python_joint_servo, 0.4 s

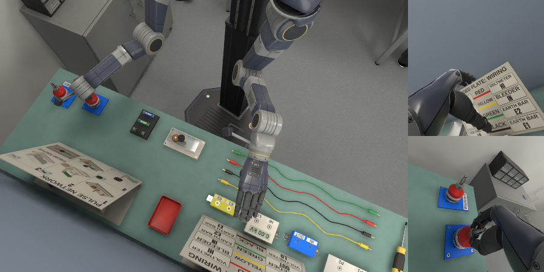R joints 6 33 8 50 -41 -89 100, 499 -396 92, 0 0 -100, -32 -95 0, 16, tips 13 32 124, 23 63 125, 6 63 125, -10 42 56, -22 42 51. L joints -42 15 76 115 5 -54 -20, 506 382 322, 46 19 -87, -80 -33 -50, 96, tips 15 12 123, 21 -106 124, 4 -106 125, -13 -107 122, -28 -104 102. Torso joints 759. Base. Camera 655 374 1181, -26 -22 -94, -60 80 -2
right.servo_j([0.100, 0.575, 0.134, 0.875, -0.714, -1.547, 1.746])
right.gripper.move(0.016)
right.move_thumb(0.013, 0.032, 0.124)
right.move_index(0.023, 0.063, 0.125)
right.move_middle(0.006, 0.063, 0.125)
right.move_ring(-0.010, 0.042, 0.056)
right.move_little(-0.022, 0.042, 0.051)
left.servo_j([-0.734, 0.261, 1.320, 2.009, 0.086, -0.941, -0.358])
left.gripper.move(0.096)
left.move_thumb(0.015, 0.012, 0.123)
left.move_index(0.021, -0.106, 0.124)
left.move_middle(0.004, -0.106, 0.125)
left.move_ring(-0.013, -0.107, 0.122)
left.move_little(-0.028, -0.104, 0.102)
torso.move(0.759)
base.move(0.000, 0.000, 0.000)

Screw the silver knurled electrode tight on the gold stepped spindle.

right.servo_j([0.102, 0.674, 0.176, 0.724, -0.722, -1.612, 1.928])
right.gripper.move(0.001)
right.move_thumb(0.023, 0.058, 0.114)
right.move_index(0.022, 0.050, 0.120)
right.move_middle(0.005, 0.050, 0.119)
right.move_little(-0.021, 0.041, 0.051)
left.servo_j([-0.735, 0.262, 1.320, 2.009, 0.085, -0.941, -0.357])
